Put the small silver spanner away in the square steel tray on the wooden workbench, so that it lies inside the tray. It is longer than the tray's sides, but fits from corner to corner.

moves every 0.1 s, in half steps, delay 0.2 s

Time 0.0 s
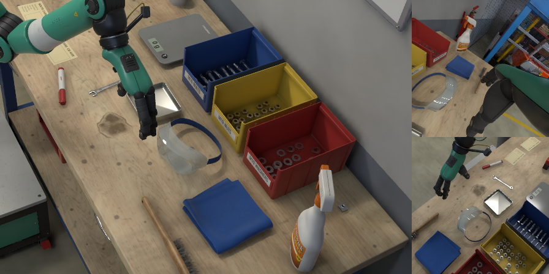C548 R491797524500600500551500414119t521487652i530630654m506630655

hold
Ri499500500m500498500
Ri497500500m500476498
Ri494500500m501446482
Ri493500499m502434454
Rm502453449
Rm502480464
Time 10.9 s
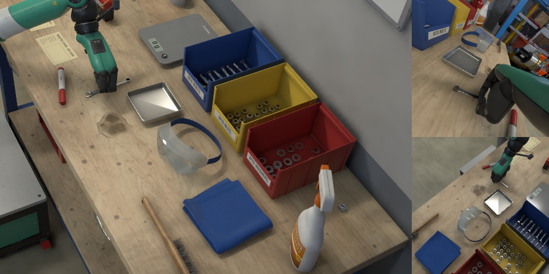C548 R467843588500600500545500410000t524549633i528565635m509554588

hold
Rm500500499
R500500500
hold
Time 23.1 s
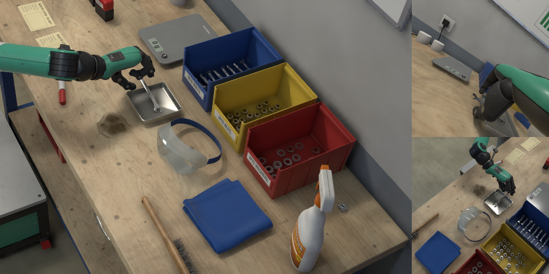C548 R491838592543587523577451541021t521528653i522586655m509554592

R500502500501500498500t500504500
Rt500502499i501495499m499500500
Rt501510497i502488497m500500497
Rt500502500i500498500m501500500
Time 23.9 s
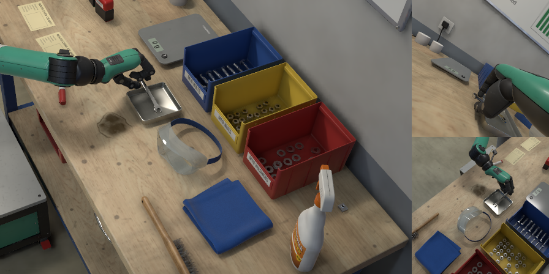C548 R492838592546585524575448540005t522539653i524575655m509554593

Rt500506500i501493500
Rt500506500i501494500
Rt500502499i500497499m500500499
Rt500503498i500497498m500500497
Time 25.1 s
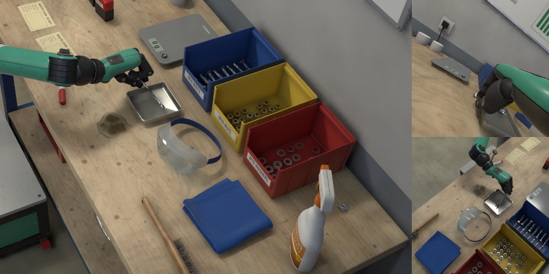C548 R492838592544586524576450541000t521547653i525567655m508554585

R497484482482474526500
R498490479482470526500
R500494479481468523500
R502496478479468521500
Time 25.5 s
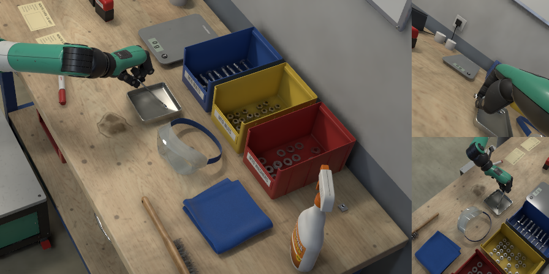C548 R490835589525595519574469560000t521547653i525566655m508555583

R502498478477468520500
R504498478478468518500
R506498479481470515500
R506498479489474509500
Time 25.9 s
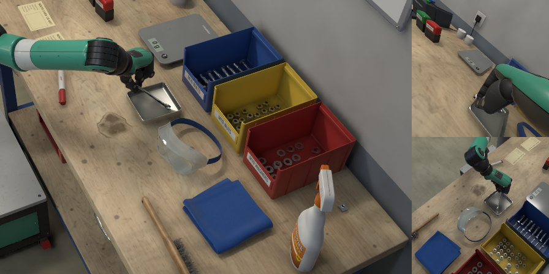C548 R489835583506600507560491579000t521547653i525566655m508555583

R504500480495478503500
R502502486498486501500
R502504492499494502500
R503502497
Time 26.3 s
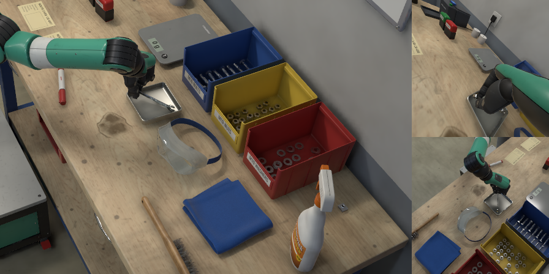C548 R490835578500600500544500590000t521547653i525566655m508555583

hold
Rt501504499
hold
R500500500498500499500
R501504502491504503500
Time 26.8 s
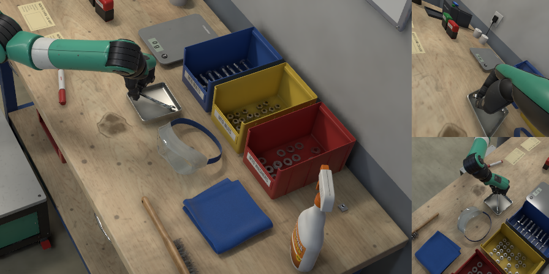C548 R491836578500600500543500590000t521547653i525566655m508555583

R503510505481508509500
R504512507475510514500
R506510508473508515500
R506508508473504513500
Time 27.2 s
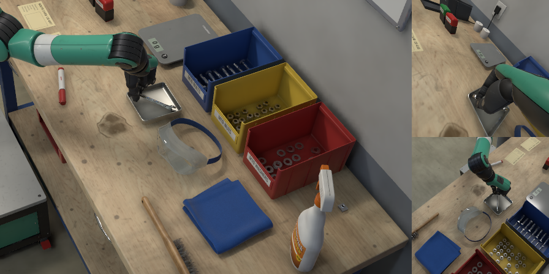C548 R491838578495599490546511588000t521547653i525566655m508555583

R502506507475502514500
R501504504480502511500
R503502503488502507500
R501500502493500502500
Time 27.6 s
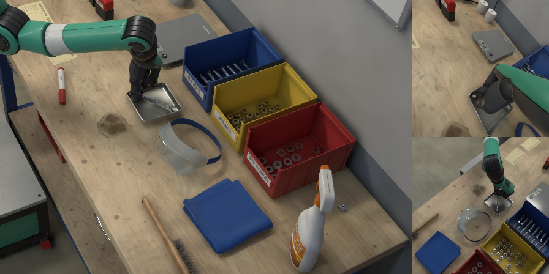C548 R491839579483595472547533582000t521547653i525566655m508555583

hold
Rt502505499i500497499
hold
R500500500498500501500
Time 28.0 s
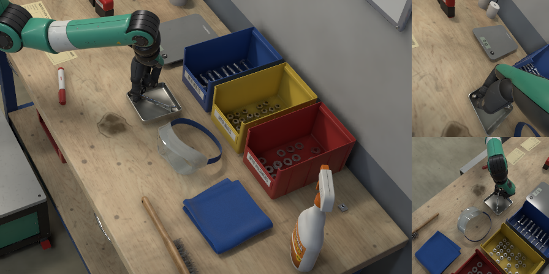C548 R491839579482593468546537580000t521547653i525566655m508555583

R501500502487502509500
R503500505477504514500
R503500505483502509500
hold
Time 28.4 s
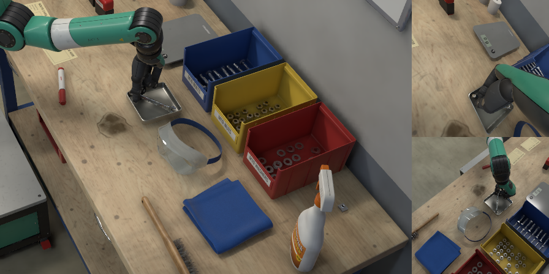C548 R491839579477590462545544577000t522548653i525567655m508555583

hold
R499498502t501503499
R499496502t500501500i500499500
R499492502t500499500i500501500
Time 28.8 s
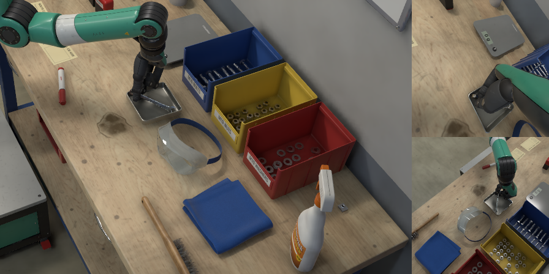C548 R491839579475587457545550574000t522548653i525567655m508555583

R501486502t500499500i500501500
R502478501505500497500t501498500i500502500
R499468498510500495500t501497500i500503500
R495448494518502489500t500495500i499506500m500500502
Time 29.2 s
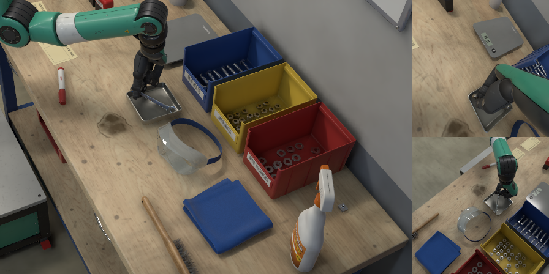C548 R491837580475587458545549575000t521546653i525568655m508555583

R491430495527502481500i499504500m500499505
R485422495526504474500m500500503
R476422497525508472500t500500499m500500503
R464428502527508473500t500501500m500500503
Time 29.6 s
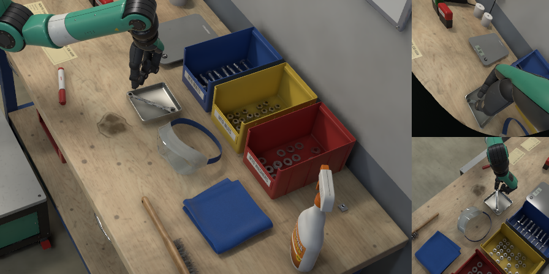C548 R490824579486595472550531580001t522542654i524574655m508554587

R455440505528506475500m500500503
R458460508522502483500m500500503
R469476505515500492500m500500503
R484490504509500497500
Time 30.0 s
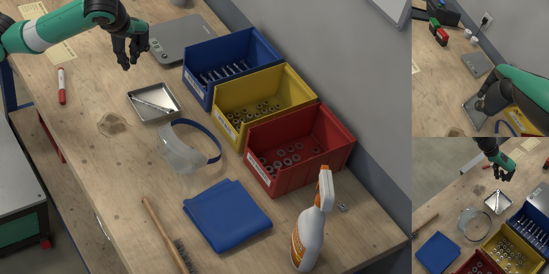C548 R483810581506599491558504581001t522542653i524574655m508554590

R494498500
hold
hold
hold
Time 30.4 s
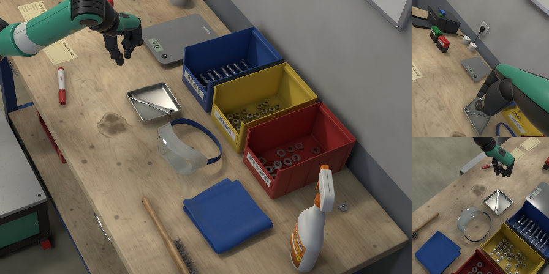C548 R480808582508600496558498581001t522542653i524574655m508554592

hold
hold
hold
hold
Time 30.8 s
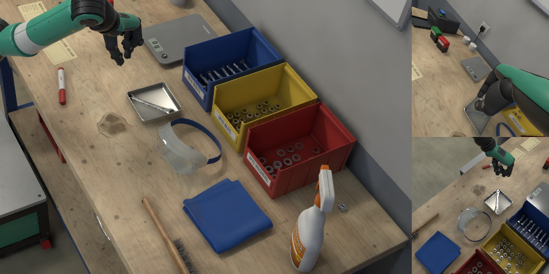C548 R480808582508600496558499581001t522542653i524574655m508554592

hold
hold
hold
hold
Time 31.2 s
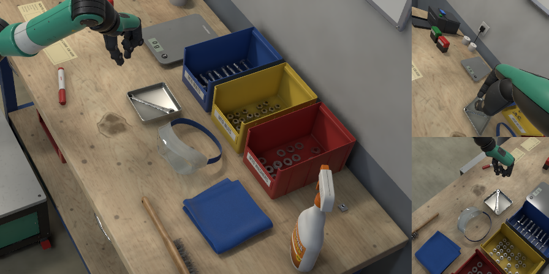C548 R480808582508600496558499581001t522542653i524574655m508554592

done
